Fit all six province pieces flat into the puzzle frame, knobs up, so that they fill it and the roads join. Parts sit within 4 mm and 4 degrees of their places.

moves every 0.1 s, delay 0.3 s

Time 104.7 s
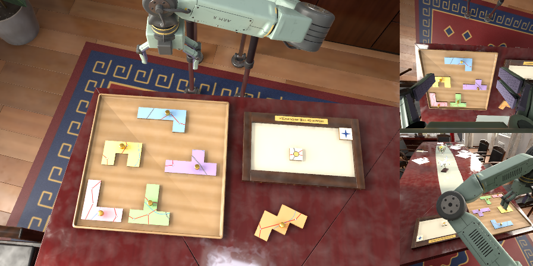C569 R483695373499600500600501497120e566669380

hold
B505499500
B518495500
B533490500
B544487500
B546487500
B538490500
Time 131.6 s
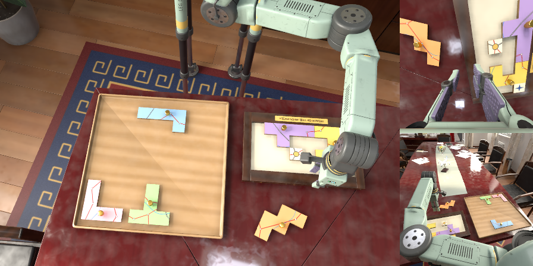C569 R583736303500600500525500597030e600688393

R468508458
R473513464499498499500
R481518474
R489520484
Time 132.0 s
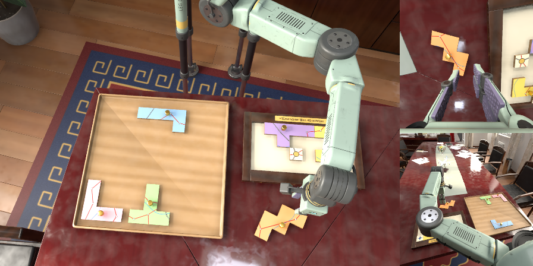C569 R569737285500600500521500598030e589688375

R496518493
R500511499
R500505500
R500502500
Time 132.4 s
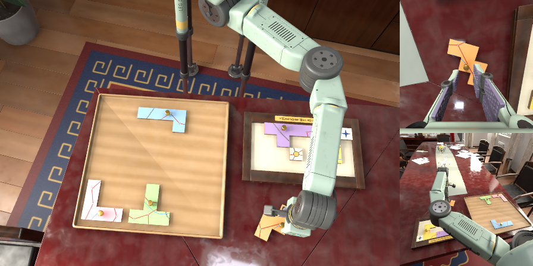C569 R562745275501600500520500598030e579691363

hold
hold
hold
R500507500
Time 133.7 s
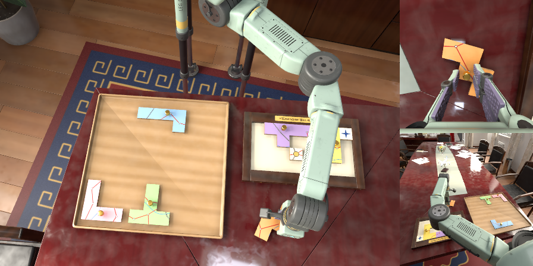C569 R562756275501600499520501598030e580697364

hold
hold
hold
hold
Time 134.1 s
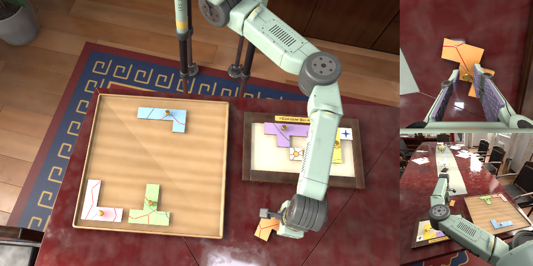C569 R562756275501600499520501598027e580697364

hold
hold
hold
hold
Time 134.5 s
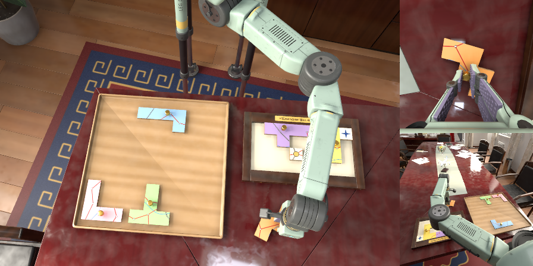C569 R562756275501600499520501598014e580697364

R500495500
R500489500
R501480501
R501474501
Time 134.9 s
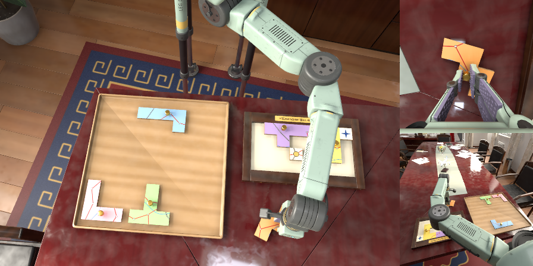C569 R562756275501600499520501598014e580697364

R501476503
R500483505
R500493504
R500497501
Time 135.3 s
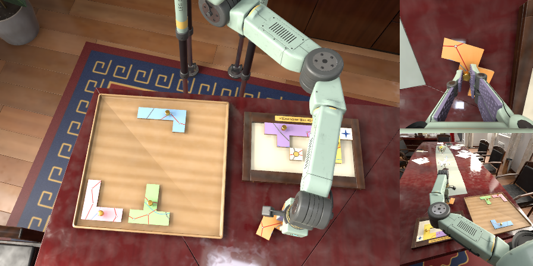C569 R562747275501600499520501598014e580694364

hold
hold
R500492505500497500500
R500484511500493500500
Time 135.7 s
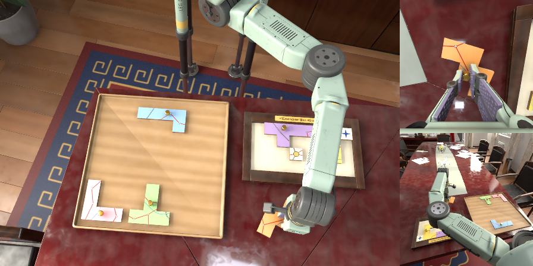C569 R562744276501600499520501598014e581691365

R499482521500483500500
R498487529501473501500
R498491533501467501500
R498495534501465501500
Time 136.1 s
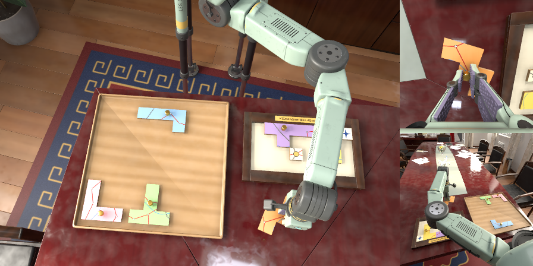C569 R562740279501600499513501599014e582689367

R497498534501464500500
R497498534501464500500
R497498534501465501500e515496526
R498500535500465501500
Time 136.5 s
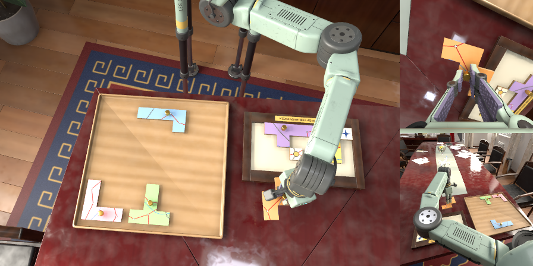C569 R561737294501600499464501593014e590686377

R499501533501465501500
R498500532501465501500
R498500533501464500500
R498500534500464500500
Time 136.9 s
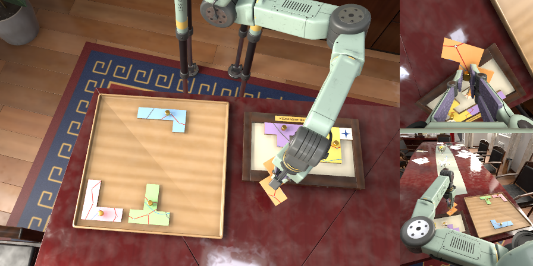C569 R560736308501600499423501563014e597683389

R498501533500465500500
R497504534501466501500
R497510537501473501500
R498515536501482501500
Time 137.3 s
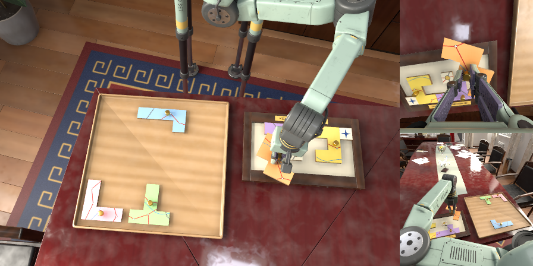C569 R559737322501600499401501515014e601678401

R499520528500491500500
R500522517
R500519507
R501513502
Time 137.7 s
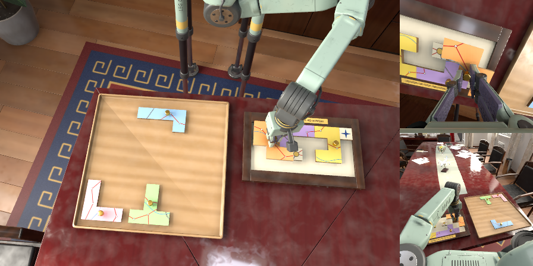C569 R558742337501600500402501480014e604676414

R501506500
R500502500
hold
hold
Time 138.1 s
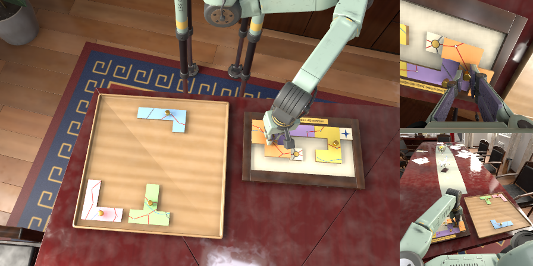C569 R558749340501600500402501480014e605678417

hold
R500501499
R500502498
hold
R500501499
R500501499
R501502499
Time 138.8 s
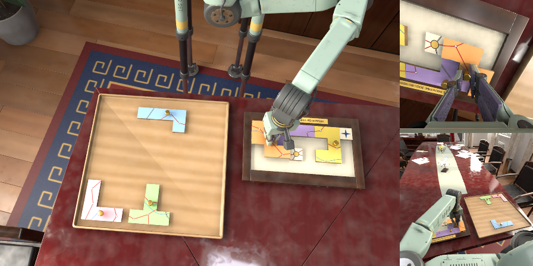C569 R558749340501600500402501480014e605679417

R500502500
R500502501
hold
hold
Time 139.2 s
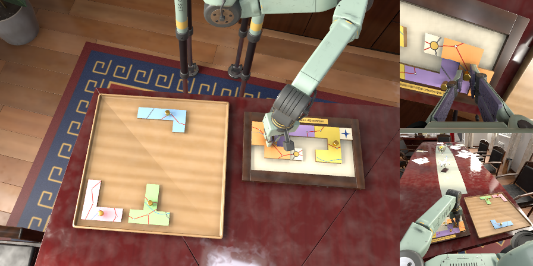C569 R558750340501600500402501480014e605679416

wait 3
R500502500
R500504500
R500503501
R500502502
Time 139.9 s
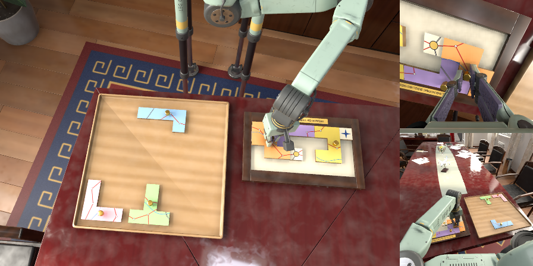C569 R558751340501600500402501480014e605680417

hold
hold
hold
hold
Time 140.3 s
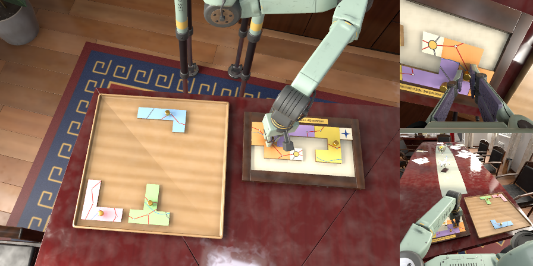C569 R558752340501600500402501480014e605680417

hold
R500500500500500500514
R500500500500500500510
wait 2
R500495500
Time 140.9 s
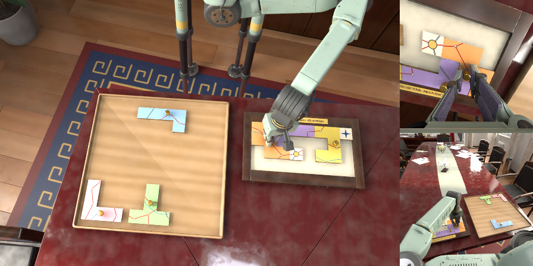C569 R558752340501600500402501480015e605680417

R500486500
R492476501500499500500
R480467502
R466469504501498500506e493486486
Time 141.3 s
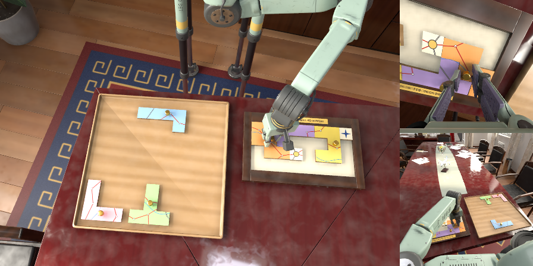C569 R558751340501600500402501480024e605680417

R455479506501496500500e496501475
R449490508500495500500e494503470
R444496511500495501500e489496467
R443498514501495501500e488502462
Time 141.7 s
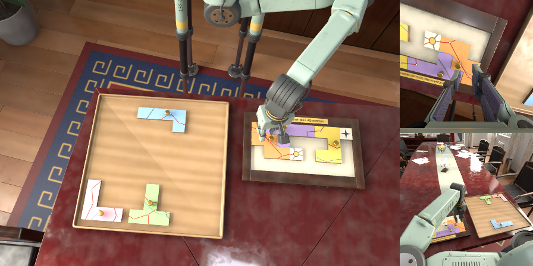C569 R550739341501600500402501478024e603674415

R446499515500495500500e486502461
R446500516500495500500e481496461
R446500517500495501500e477503456
R445500518500495501500e473501455
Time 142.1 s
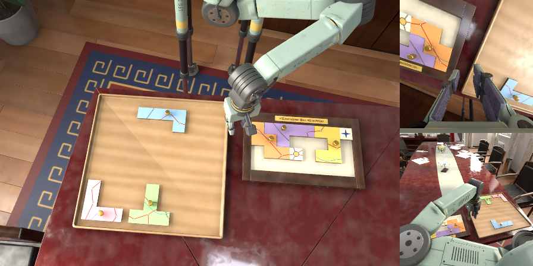C569 R527736346501600500404501471030e599674400

R446500518500494501500e468502454
R447503519501494501500e463502455
R446508520501495501500e457500456
R454513518500496501500
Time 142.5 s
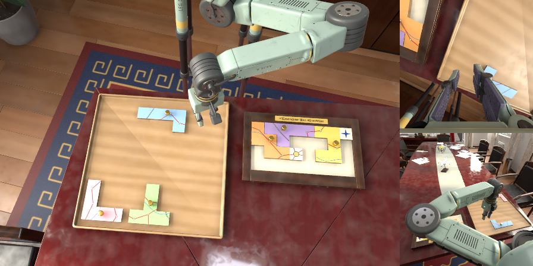C569 R504736353501600500407501464030e589674382

R463518515e465501472
R477520510500499501500e477514478
R490517504e491521486
R497512501e498517493
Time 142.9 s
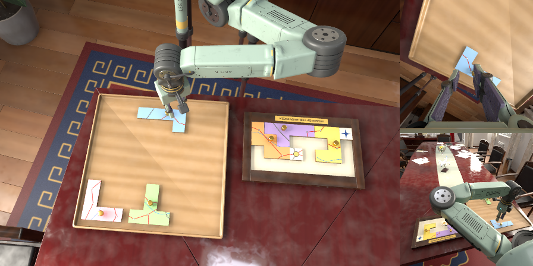C569 R482739361501600500410501457030e572672364

hold
R500501500
hold
R501501500
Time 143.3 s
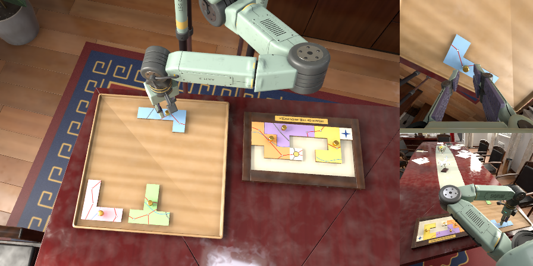C569 R476746364500600501410501456030e565679357

hold
R500500500
R500503500
R502509500
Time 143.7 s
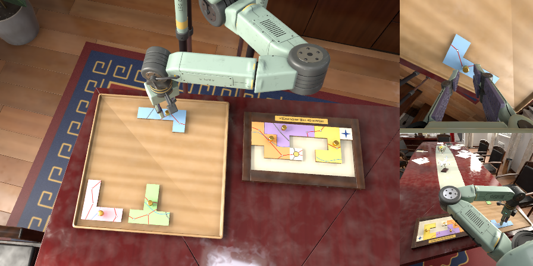C569 R476747364500600500410500456030e566679357

R502514500
R501516499
R500514500
R501510500
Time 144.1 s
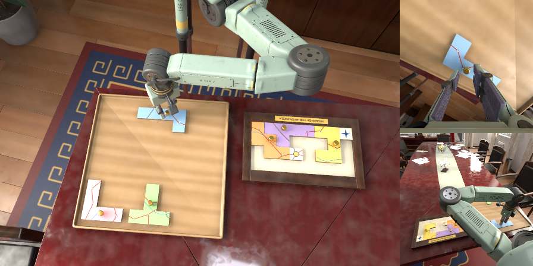C569 R476749364500600500410500456030e566680357

R501506500
R500502500
hold
R500500500500500500478
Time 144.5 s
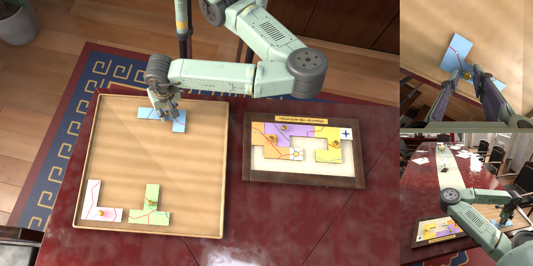C569 R477755364500600500410500456030e566682356

R500500500
hold
hold
hold
hold
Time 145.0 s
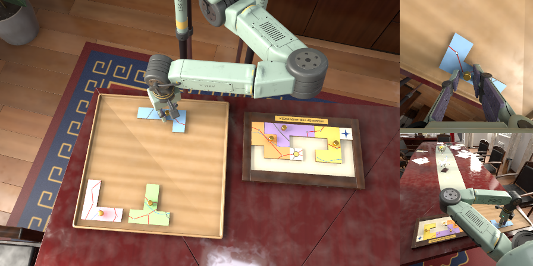C569 R477755364500600500410500456025e566682356

hold
hold
R500499500
R500495501
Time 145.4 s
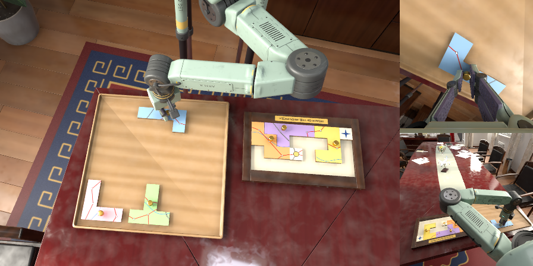C569 R476755364500600500410500456014e566682356

R500489501
R501480500
R501475499
R503477498
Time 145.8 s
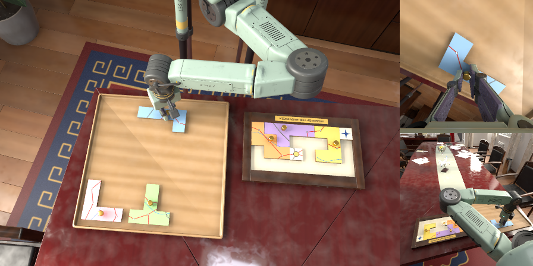C569 R476754364500600501410500456013e566682356

R505484497
R504492497
hold
hold
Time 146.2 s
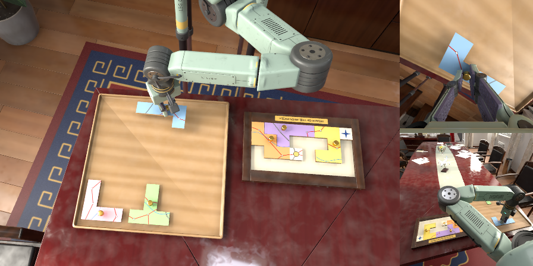C569 R477745364500600500410500456013e567678358

hold
R504493498500502500500
R510487495500505500500e510503506
R520486490500514500500
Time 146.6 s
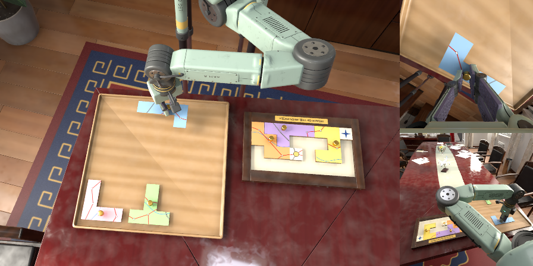C569 R478743363500600501410500456013e568677359

R527490486500524500500
R529493485500530499500
R527496485500534499500
R524498486500534499500
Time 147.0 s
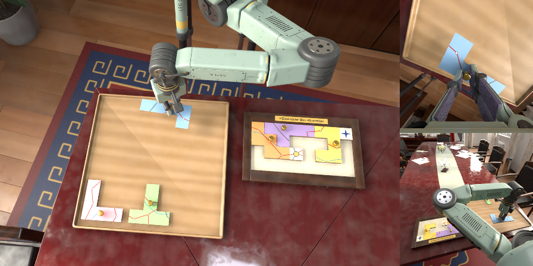C569 R482739361500600500406500466013e573679362

R524500487500534500500
R525500488500534500500e516506517
R525500487500535500500e517502519
R525499486499534499500e515497519
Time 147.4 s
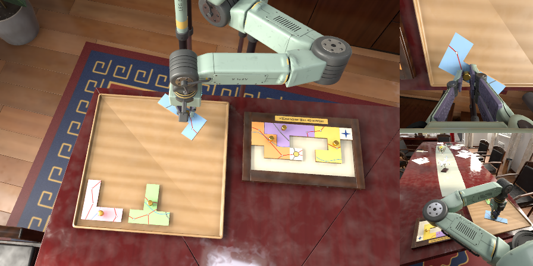C569 R494737354500600501401500513013e583687368

R526499485499535500500e514497520
R525498485500535500500e513502517
R525499486500534500500e511498517
R525500486500534499500e510499515
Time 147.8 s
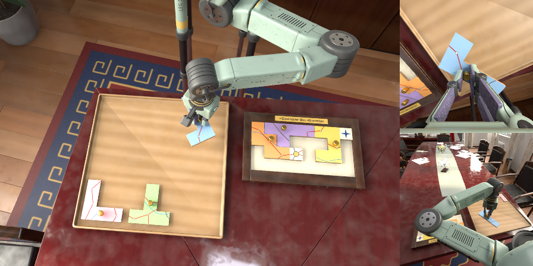C569 R505737349500600500419500559013e590689376

R525500486499535499500e509504513
R524500487499535500500e508499515
R524500487500534500500e508497515
R525500487500535500500e507504512
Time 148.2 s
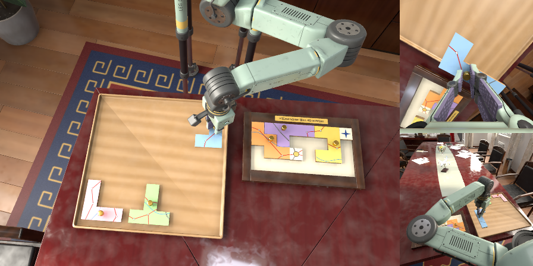C569 R516736342500600500458500591013e595689383

R525501486500534500500e506497513
R525500486500534500500e505495512
R524498487499534500500
R525499487499535500500e504501509
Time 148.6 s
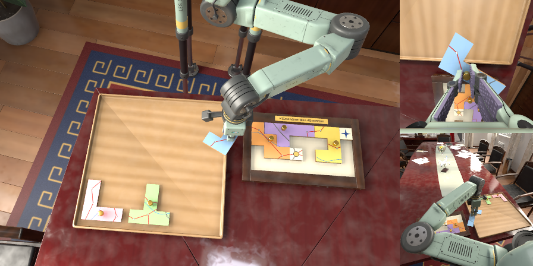C569 R526736337500600500509500600013e599690389

R526500486500535499500e503494509
R528502485500535499500e503499507
R530505484500532500500
R532511483500524500500
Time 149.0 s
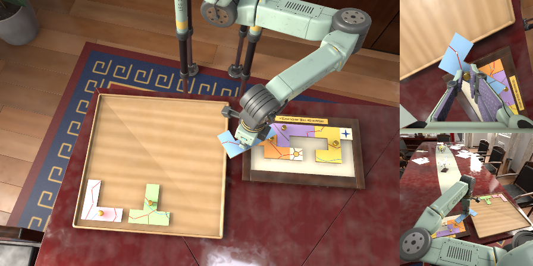C569 R537736331499600499556501583013e601690394

R530516483499514499500
R522520488499506499500
R513522494
R506519497
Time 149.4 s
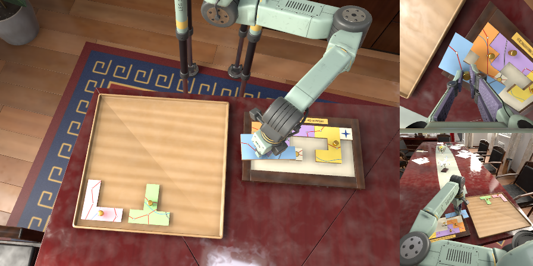C569 R550739324499600500586501550013e602693396

R501512499500500500500
R499506500
hold
hold
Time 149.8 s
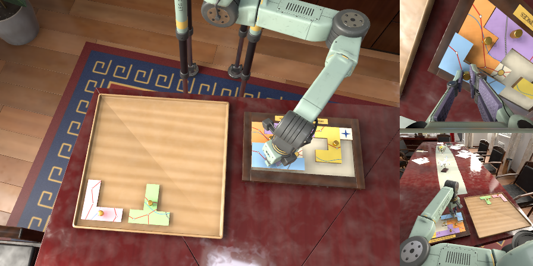C569 R557747321500600499589500546013e603697397

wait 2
R501501499
R502503499
R501504499
R500504500
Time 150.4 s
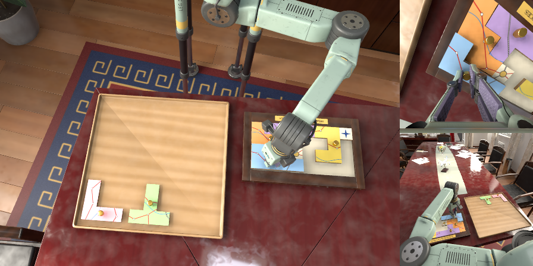C569 R556749321500600500589500546013e603698397

R500503500
R501502500
hold
R500500500
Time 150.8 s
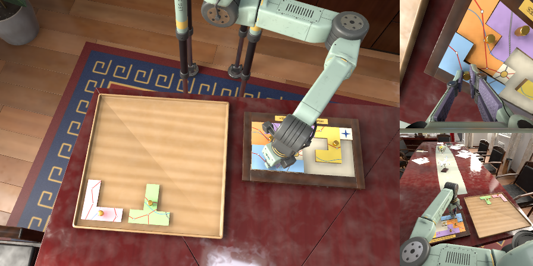C569 R557750320500600500589501546013e603699397

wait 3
R500502500
R500504500
R499504500
R498502501
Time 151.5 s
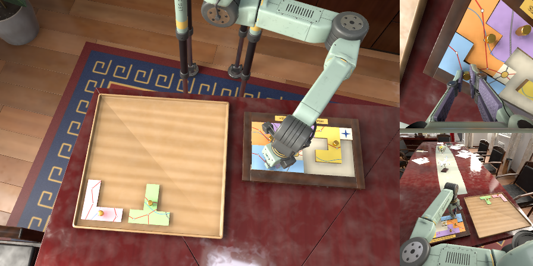C569 R557751320500600500589500546013e603699397

hold
hold
hold
hold
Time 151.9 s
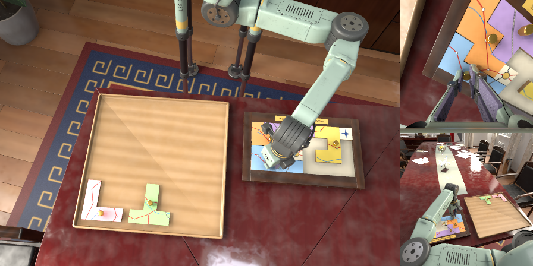C569 R557752320500600500589500546013e603700397

hold
R499501500500500500515
R499501500500500500510
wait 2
R501495500
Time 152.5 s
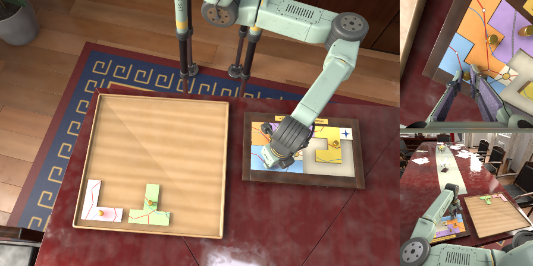C569 R556753320500600500589500546018e603700397

R501486500
R494475498
R481465494
R467466489500501500506
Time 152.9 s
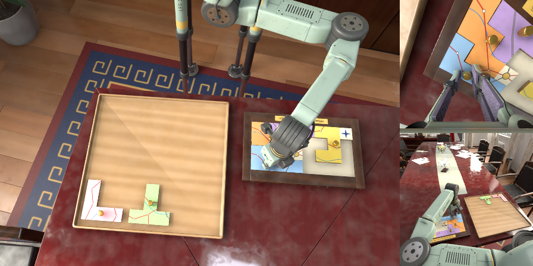C569 R556751320500600500589500546023e603700397

R456476485
R449488483
R447496483
R447499483
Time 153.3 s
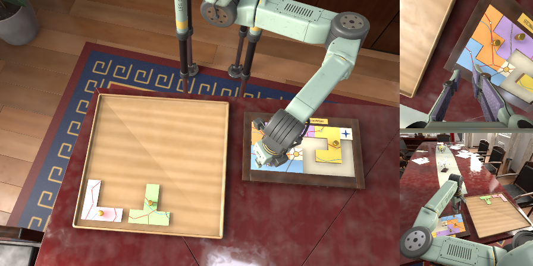C569 R547738317500600499589500545027e600693391

R446499483
R447500482
R447500482
R448500482
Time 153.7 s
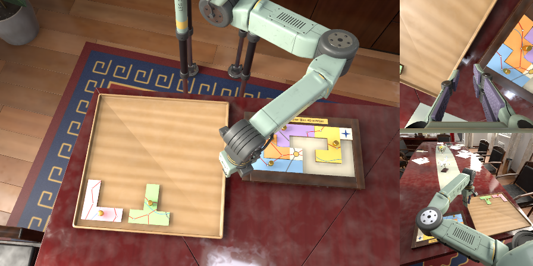C569 R524736310500600500589500545029e589689374

R447501482499501501500
R447502482
R447503482
R449504482
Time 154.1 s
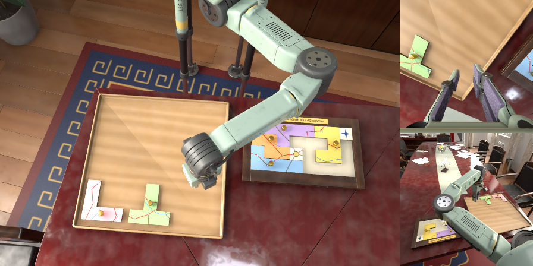C569 R501736302500600500589500545029e573687359

R448508483
R454513485
R465519489
R480520493
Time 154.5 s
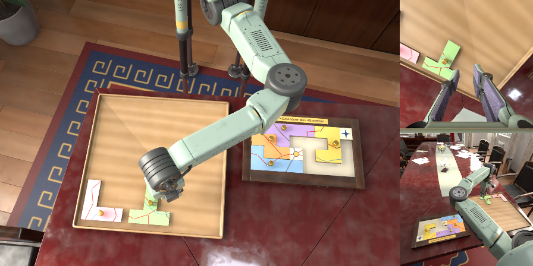C569 R479737294500600500590500544029e553687348

R493517497
R498512499
R500506500
hold
